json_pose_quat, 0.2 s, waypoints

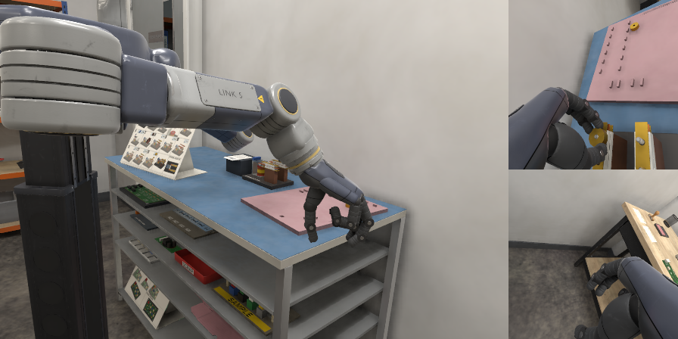R 493 -240 175, 0 0 -100, 100 0 0, 49, tips 15 14 125, 24 79 126, 6 78 125, -10 40 66, -21 40 60. L 459 625 113, 2 -1 -100, -96 29 -2, 19, tips 15 -30 124, 24 -63 126, 6 -65 125, -10 -43 56, -22 -42 51. Base. Camera 366 -797 428, -2 97 -25, 100 3 4
{"right": {"position": [0.493, -0.240, 0.175], "rotation": [0.003, 0.707, 0.707, 0.000], "gripper": 0.049, "thumb": [0.015, 0.014, 0.125], "index": [0.024, 0.079, 0.126], "middle": [0.006, 0.078, 0.125], "ring": [-0.010, 0.040, 0.066], "little": [-0.021, 0.040, 0.060]}, "left": {"position": [0.459, 0.625, 0.113], "rotation": [0.005, -0.597, 0.802, -0.007], "gripper": 0.019, "thumb": [0.015, -0.030, 0.124], "index": [0.024, -0.063, 0.126], "middle": [0.006, -0.065, 0.125], "ring": [-0.010, -0.043, 0.056], "little": [-0.022, -0.042, 0.051]}, "base": [0.000, 0.000, 0.000]}

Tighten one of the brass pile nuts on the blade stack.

{"right": {"position": [0.492, -0.240, 0.175], "rotation": [0.004, 0.706, 0.708, 0.001], "thumb": [0.015, 0.014, 0.124], "little": [-0.022, 0.040, 0.059]}, "left": {"rotation": [0.005, -0.836, 0.549, -0.003], "gripper": 0.031, "thumb": [0.015, -0.023, 0.124], "index": [0.024, -0.073, 0.125], "middle": [0.006, -0.072, 0.125], "ring": [-0.010, -0.042, 0.058], "little": [-0.021, -0.041, 0.052]}}
